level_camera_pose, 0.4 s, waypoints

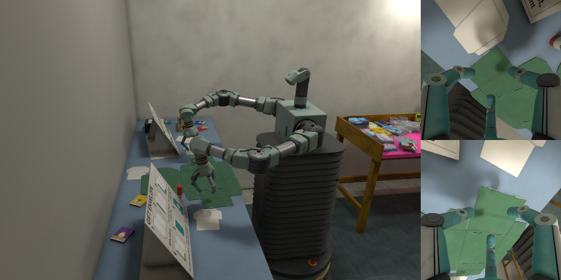R -96 808 1749, 19 98 1, 98 -19 0, 65, tips 0 -41 143, 35 20 143, -35 20 143. L -7 806 1279, 20 98 2, -98 20 0, 64, tips 0 42 144, 34 -19 141, -34 -19 141. Base. Camera 896, 0 40 92, 100 0 0
R476702687519598501598481500065t500500500i500500500m500500500 L498701570520598502402520500064t500500500i500500500m500500500 B500500500

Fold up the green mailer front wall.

R471707690520598504596479517054t500503496i496497495m504497495 L493708569520598504404521483050t500494493i498501497m502501497
